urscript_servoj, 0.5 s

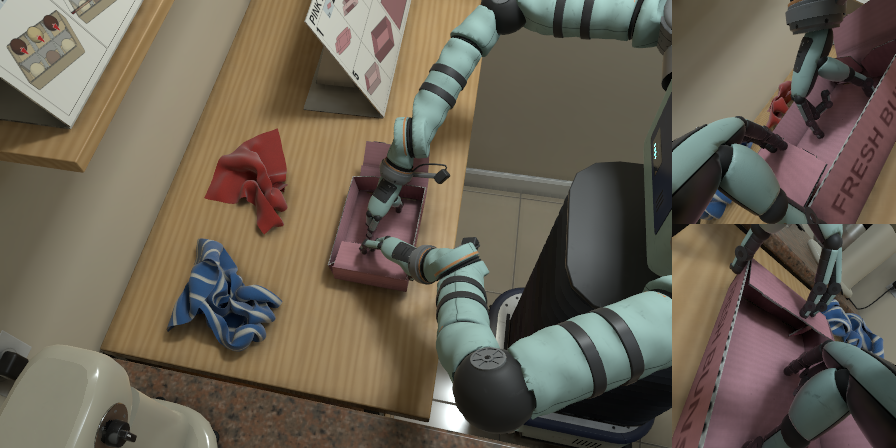R joints 79 34 -90 83 81 -35 24, 515 13 12, 1 1 -100, 52 85 2, 54, tips 14 -7 102, 13 82 106, 5 37 62. L joints 88 57 -110 119 23 -58 123, 482 116 55, 24 -9 -97, -90 35 -25, 81, tips 14 10 103, 18 -80 106, 4 -89 105. Torso joints 287. Base. Camera 384 588 1038, 19 -47 -86, -97 -22 -9
servoj([1.3770, 0.5958, -1.5729, 1.4514, 1.4209, -0.6169, 0.4196]) # right
rq_move(84) # right
set_thumb([0.014, -0.007, 0.102]) # right
set_index([0.013, 0.082, 0.106]) # right
set_middle([0.005, 0.037, 0.062]) # right
servoj([1.5357, 0.9868, -1.9236, 2.0842, 0.4049, -1.0056, 2.1387]) # left
rq_move(0) # left
set_thumb([0.014, 0.010, 0.103]) # left
set_index([0.018, -0.080, 0.106]) # left
set_middle([0.004, -0.089, 0.105]) # left
set_torso([0.287])
set_base([0.000, 0.000, 0.0000])

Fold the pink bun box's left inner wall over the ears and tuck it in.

servoj([1.3718, 0.5825, -1.5814, 1.4329, 1.4336, -0.6223, 0.4081]) # right
rq_move(131) # right
set_thumb([0.016, -0.007, 0.103]) # right
set_index([0.014, 0.075, 0.107]) # right
servoj([1.6185, 0.9448, -1.9703, 2.0222, 0.5844, -0.9072, 2.0368]) # left
rq_move(14) # left
set_thumb([0.013, 0.006, 0.103]) # left
set_index([0.018, -0.077, 0.107]) # left
set_middle([0.003, -0.089, 0.105]) # left
set_base([0.000, 0.000, -0.0002])
